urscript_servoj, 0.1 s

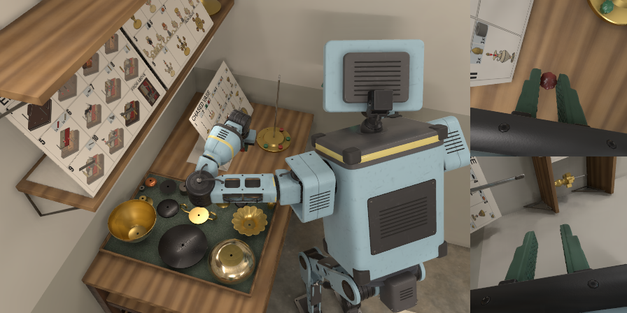R joints 64 25 -32 138 18 -36 -59, 477 -34 341, 62 70 34, -23 -25 94, 29. L joints 107 77 -69 126 87 -82 18, 446 331 121, 24 -15 -96, -51 -86 1, 20. Torso joints 360. Base. Camera -591 700 1274, 64 -21 -74, -32 -95 -1
servoj([1.1210, 0.4420, -0.5653, 2.4159, 0.3169, -0.6206, -1.0377]) # right
rq_move(188) # right
servoj([1.8633, 1.3477, -1.2052, 2.2050, 1.5251, -1.4389, 0.3161]) # left
rq_move(209) # left
set_torso([0.360])
set_base([0.000, 0.000, 0.0000])

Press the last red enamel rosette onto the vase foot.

servoj([1.1287, 0.4414, -0.5640, 2.4174, 0.3202, -0.6262, -1.0362]) # right
servoj([1.9060, 1.2899, -1.2540, 2.1548, 1.5495, -1.4005, 0.1768]) # left
rq_move(255) # left
set_torso([0.358])
set_base([0.000, 0.000, 0.0002])
